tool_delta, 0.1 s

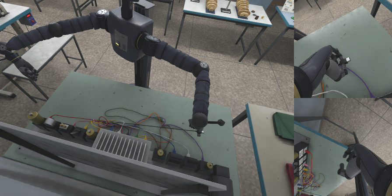R -680 710 620, 85 34 -41, -31 94 15, 10, tips 18 29 107, 18 65 108, 6 43 74, -10 41 66, -22 40 59. L 352 796 309, 18 91 -38, -22 -34 -92, 4, tips 18 -33 106, 19 -60 108, 7 -46 63, -10 -43 56, -22 -42 50. Base. Camera 862, 4 82 57, 100 -5 0

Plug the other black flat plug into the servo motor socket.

R500499500t500500499i500501500m500500500r500500500l500500500 L507500502499499500496t503481488i504519487m500500500r500500500l501500500 B500500500
